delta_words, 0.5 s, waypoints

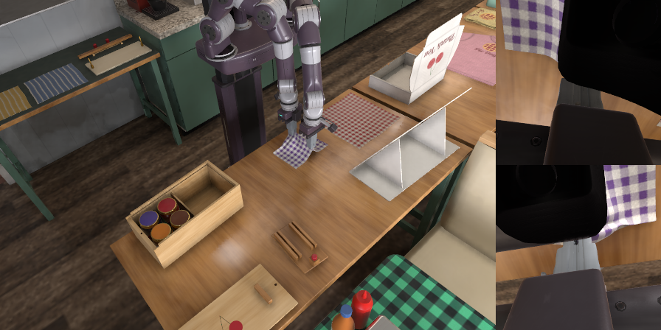R 80 1021 1173, 6 100 -7, -77 0 -64, 3. L 147 1025 1090, -2 100 3, 77 0 64, 2. Base. Camera 1092, -7 71 70, 99 10 0

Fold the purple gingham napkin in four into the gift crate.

R left 1 up 8 away 1 tipaway 0 close 1 L up 9 ccw 1 close 1 B499501500
